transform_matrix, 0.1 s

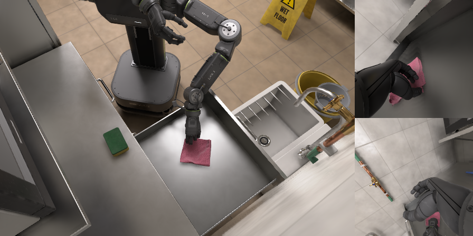R 450 321 499, 0 91 -42, 100 0 0, 44, tips 12 11 105, 20 68 106, 5 67 106, -8 34 56, -18 33 50. L 603 386 18, 20 4 -98, -96 -16 -21, 18, tips 13 -24 104, 20 -55 105, 5 -55 105, -8 -34 55, -18 -33 50. Camera 1042 416 1141, -42 -8 -90, -18 98 0
right matrix: 0.000 1.000 0.005 0.450 0.417 -0.004 0.909 0.321 0.909 0.002 -0.417 0.499; gripper: 0.044; thumb: 0.012 0.011 0.105; index: 0.020 0.068 0.106; middle: 0.005 0.067 0.106; ring: -0.008 0.034 0.056; little: -0.018 0.033 0.050
left matrix: 0.169 -0.965 0.202 0.603 -0.986 -0.165 0.039 0.386 -0.004 -0.205 -0.979 0.018; gripper: 0.018; thumb: 0.013 -0.024 0.104; index: 0.020 -0.055 0.105; middle: 0.005 -0.055 0.105; ring: -0.008 -0.034 0.055; little: -0.018 -0.033 0.050

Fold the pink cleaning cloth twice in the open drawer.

left matrix: 0.170 -0.965 0.202 0.603 -0.986 -0.165 0.038 0.385 -0.003 -0.205 -0.979 0.015; gripper: 0.019; thumb: 0.013 -0.023 0.105; middle: 0.005 -0.054 0.105; ring: -0.008 -0.034 0.056; little: -0.018 -0.033 0.049
